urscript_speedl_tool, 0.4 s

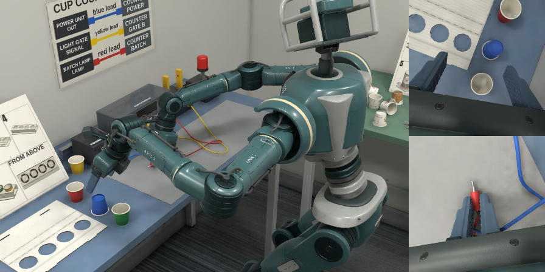R -178 926 1482, -27 94 -19, -57 0 82, 11. L -293 787 1175, -45 87 22, 44 0 90, 80. Base. Camera 940, -1 49 87, 100 2 0

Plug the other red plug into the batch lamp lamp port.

speedl(in_tool([0.014, -0.036, -0.008, -0.01, 0.03, 0.00]), a=5) # right
rq_move(255) # right
speedl(in_tool([0.000, 0.000, 0.000, 0.00, 0.00, 0.00]), a=5) # left
rq_move(69) # left
set_base([0.000, 0.000, 0.000])
